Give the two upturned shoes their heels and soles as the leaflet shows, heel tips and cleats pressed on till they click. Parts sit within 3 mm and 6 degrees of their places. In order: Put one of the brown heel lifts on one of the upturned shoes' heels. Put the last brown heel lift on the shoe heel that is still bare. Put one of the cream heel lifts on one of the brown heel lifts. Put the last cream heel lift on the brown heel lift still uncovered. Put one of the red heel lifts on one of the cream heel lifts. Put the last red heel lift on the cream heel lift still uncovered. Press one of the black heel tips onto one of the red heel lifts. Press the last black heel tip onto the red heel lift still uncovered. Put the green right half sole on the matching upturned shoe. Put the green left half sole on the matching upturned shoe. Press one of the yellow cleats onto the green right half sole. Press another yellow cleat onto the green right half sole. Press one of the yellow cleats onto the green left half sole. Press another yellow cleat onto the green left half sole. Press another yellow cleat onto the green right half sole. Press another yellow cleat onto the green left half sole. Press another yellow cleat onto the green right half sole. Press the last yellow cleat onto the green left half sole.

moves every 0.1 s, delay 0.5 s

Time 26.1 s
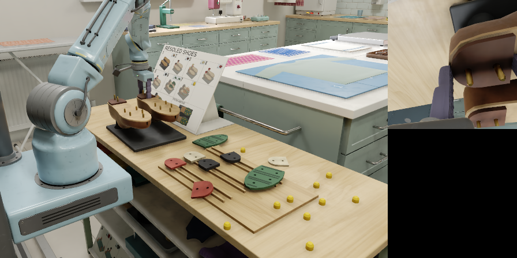C522 R449597588500600500554500416058e457499520

hold
R500499501
R499496501
R500489500
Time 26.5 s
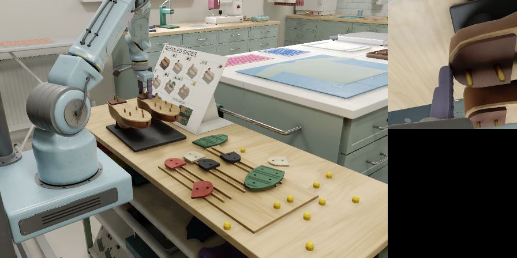C522 R449597588500600500554500416069e457499520

R502482498
R510477491500499500500
R518476484500498500500
R527480475500496500500e513485472
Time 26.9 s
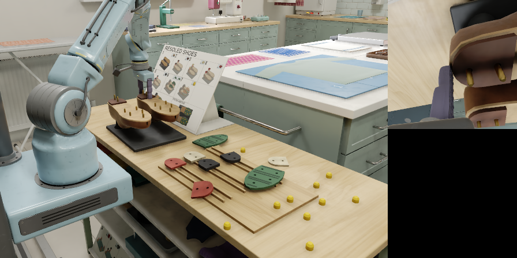C522 R449596588500600500554500416066e456499520

R534487469500493500500
R538494465500491500500
R539498465500490500500
R539501465499489500500
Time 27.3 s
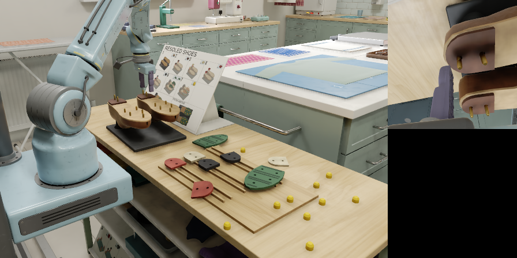C522 R453587584500600500555500417066e457493514

R540503464499489500500
R538506465500489500500e520498473
R539507465500489500500
R539509465500489500500
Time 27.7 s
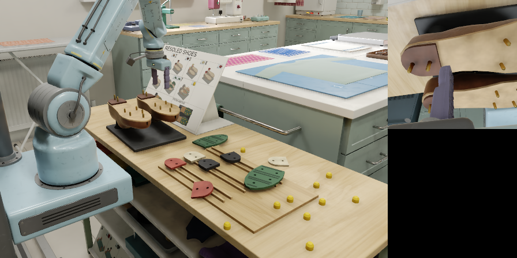C522 R469583570500600501565500424066e464488500

R538510466500489500500
R538510466500489500500
R538511466500489500500
R538512465500489500500
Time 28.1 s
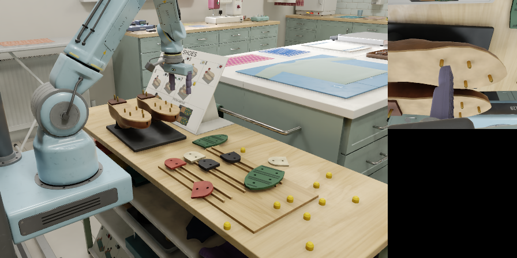C522 R487585554500600500578500437066e473487488

R538513466499489500500e521511476
R538514466500489500500
R539515466500489500500
R537515467500489500500
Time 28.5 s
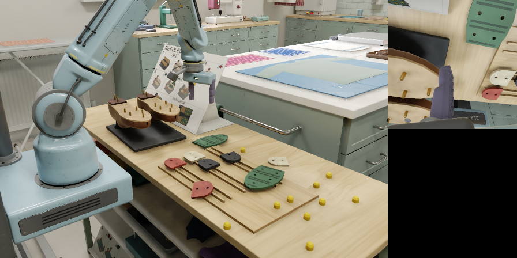C522 R504590538500600501587500452066e480488478

R537516467500489500500
R537518466500489500500
R537519467500490499500
R537520467500491499500e519522478
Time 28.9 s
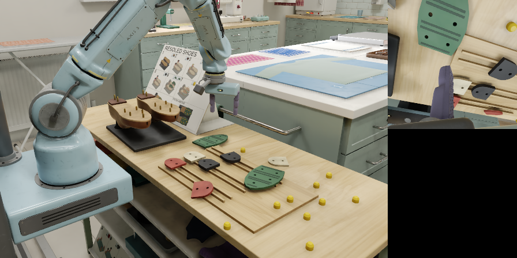C522 R521596523500600500595500467066e489494467

R537521467500491500500e520525477
R534521470500494500500e517524482
R530522474500496500500e515523486
R521518481e511518490
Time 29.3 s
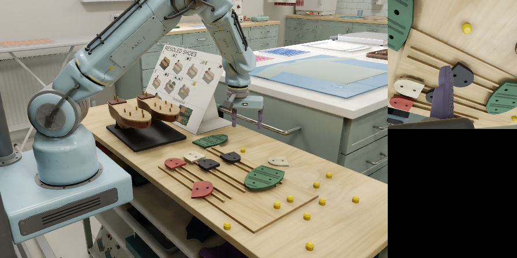C522 R537604508500600500599500484066e498501458

R514513487e507512494
R506506495500500499500e503506498
hold
R500500500
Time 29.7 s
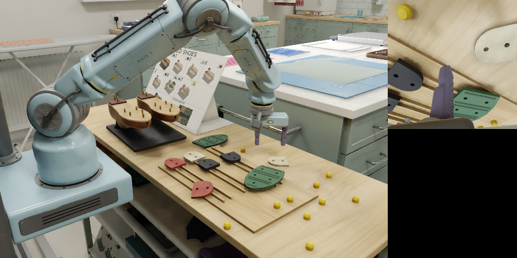C522 R552613495499600500600501494066e506512450

hold
R500501501
R499505504
R499511507
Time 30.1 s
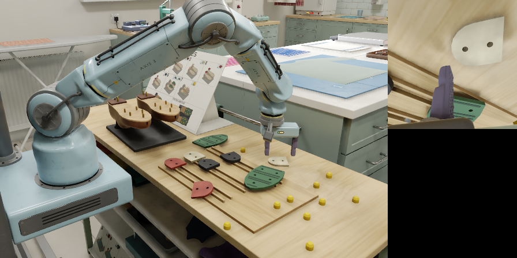C522 R556617491500600500600500494066e507516448

R500513505
R500511501
R500509500
R500507500
hold
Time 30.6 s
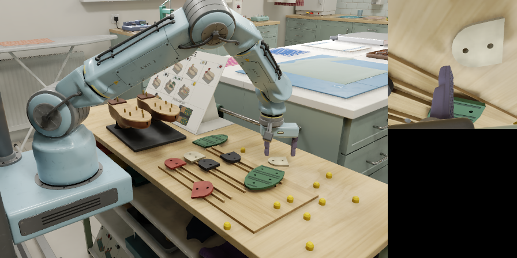C522 R556619492500600500600500494066e508517449

R500501500
hold
hold
R500500500500500500460
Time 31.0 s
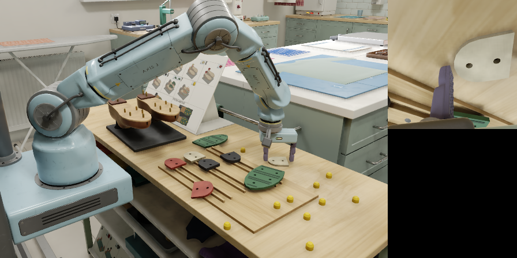C522 R556623493500600500600500494066e510520450

R500500500500500500460
R500500500500500500460
R500500500500500500490
R500499500500500500490
R500496500500500500490
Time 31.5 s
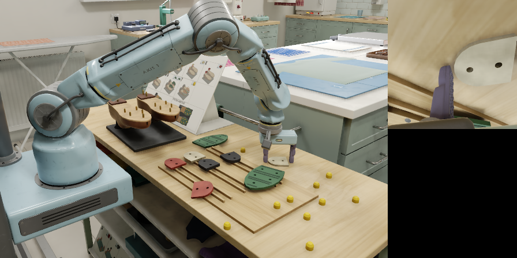C522 R556624493500600500600500494063e510520450

R500492500
R498484501
R495477502
R494478503
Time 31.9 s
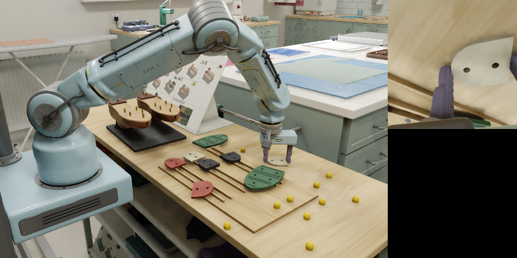C522 R556624493500600500600500494056e510520450

R495484504
R497491503
hold
hold
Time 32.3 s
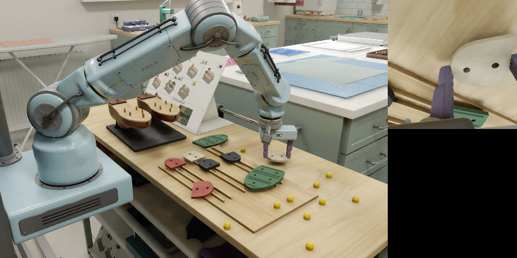C522 R555617494500600500600500494056e507515450

hold
R494495503
R486489507
R476483513500502500500
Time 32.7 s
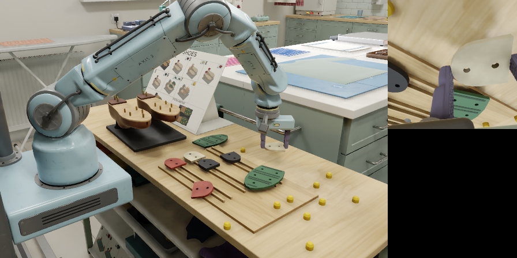C522 R553613495500600500600500494056e505512450

R468480519500504500500e484477507
R463479523499506500500e482476510
R460481524499508500500
R458482524500510501500
R457483525500511501500
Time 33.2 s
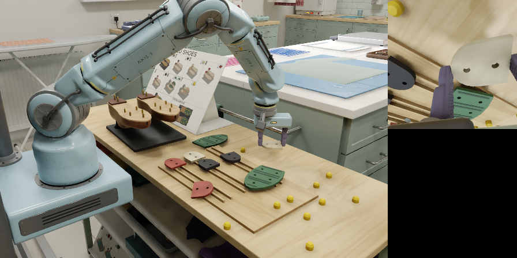C522 R549609497500600500600500494056e502507451

R457485525500511500500
R457486525500511500500
R457486525500510500500
R457487525500510501500
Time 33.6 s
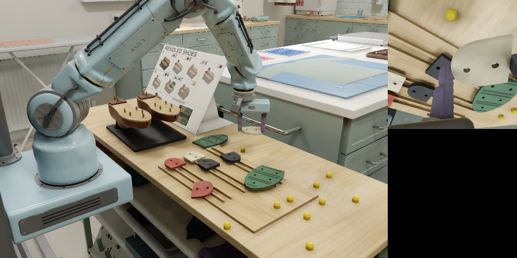C522 R532601507500600499599499483056e493496457

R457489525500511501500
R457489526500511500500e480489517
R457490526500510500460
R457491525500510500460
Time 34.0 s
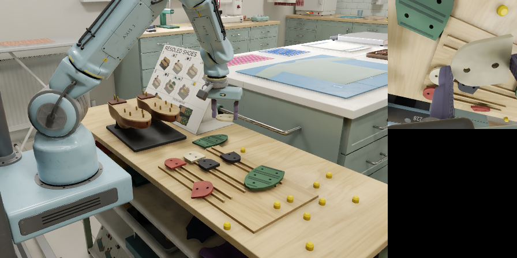C522 R513594518500600500594500466056e482487466

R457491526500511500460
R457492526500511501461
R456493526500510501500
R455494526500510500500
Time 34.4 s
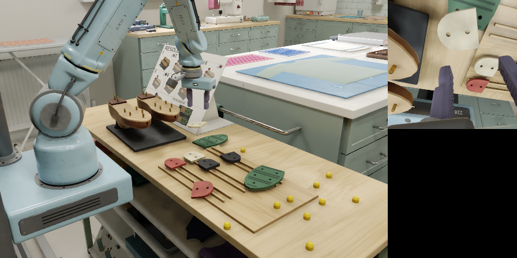C522 R494588530500600500587500451046e473482474

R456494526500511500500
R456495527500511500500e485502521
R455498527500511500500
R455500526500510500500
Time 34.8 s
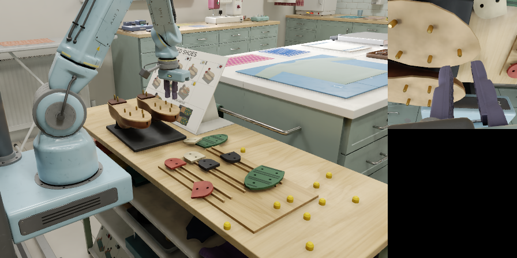C522 R474585542499600500578500437005e463479482

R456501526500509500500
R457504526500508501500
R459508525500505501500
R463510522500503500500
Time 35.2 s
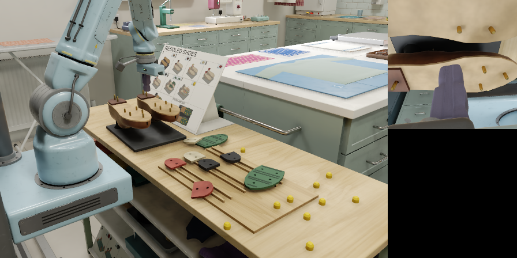C522 R454583553500600500567500425000e455479492

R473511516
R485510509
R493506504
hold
